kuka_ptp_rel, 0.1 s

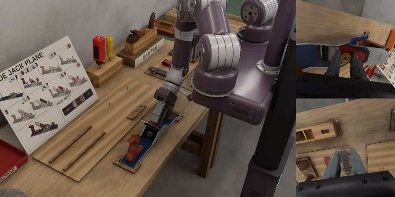R joints 15 31 28 121 0 -2 -14, 319 -257 1016, 0 0 -100, 0 100 0, 28. L joints -48 56 49 72 -40 47 83, 281 102 915, 0 71 -71, 7 71 71, 26. Torso joints 903. Base. Camera -217 1101 1836, 38 -71 -59, -86 -51 5

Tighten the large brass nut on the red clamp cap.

L: PTP_REL {A1 0.03, A2 0.63, A3 -1.38, A4 1.16, A5 -0.25, A6 -0.35, A7 -10.99}
L: GRIP(16.4)
